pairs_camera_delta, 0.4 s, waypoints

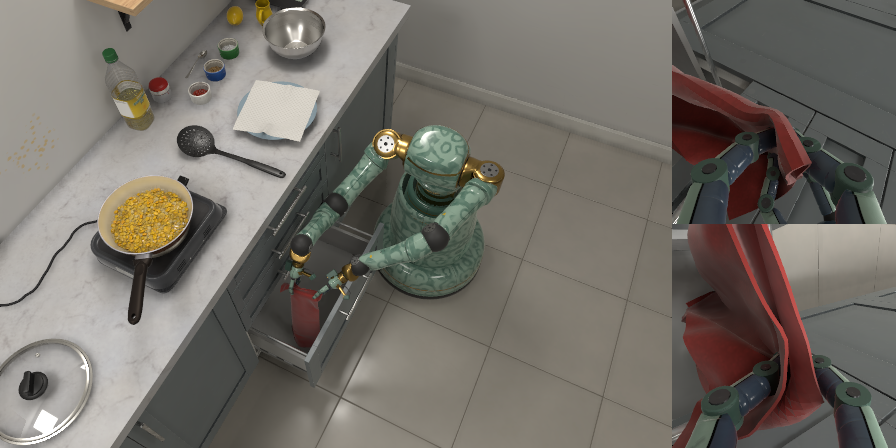R -136 215 1781, -17 88 45, -43 35 -84, 0, tips 0 0 97, 0 7 99. L -64 231 1758, -80 59 13, -24 -12 -96, 0, tips 0 3 97, 0 -6 97. Camera 2193, -3 -54 -84

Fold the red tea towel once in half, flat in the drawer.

R: position x=+0 y=+0 z=+0 rotation rx=+0.0 ry=-0.1 rz=+0.0 thumb thumb_x=+0 thumb_y=+20 thumb_z=-14 index index_x=+0 index_y=-32 index_z=-24 | L: position x=+0 y=+0 z=+1 rotation rx=+0.1 ry=+0.0 rz=+0.0 grip=+1 thumb thumb_x=+0 thumb_y=-18 thumb_z=-12 index index_x=+0 index_y=+25 index_z=-17
